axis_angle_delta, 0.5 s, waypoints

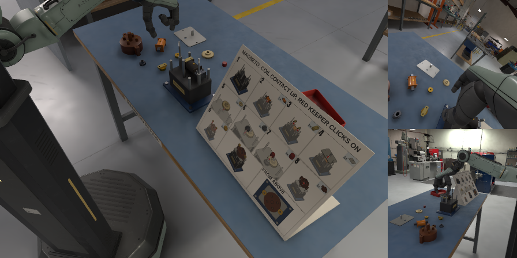R 401 -280 184, 1 -1 -100, 70 -71 1, 32, tips 19 21 149, 19 92 150, 8 52 89, -14 48 79. Base. Camera -461 -545 738, 63 12 -77, 17 -99 -2

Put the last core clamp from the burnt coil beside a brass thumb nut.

position: -5.0 -8.7 0.7; rotation: 0.59 0.80 -0.04 0.4; gripper: 3.1; thumb: 0.0 0.0 0.0; index: 0.0 0.0 0.0; middle: 0.0 0.0 0.0; ring: 0.0 0.1 0.0
base: 0.0 0.0 0.0
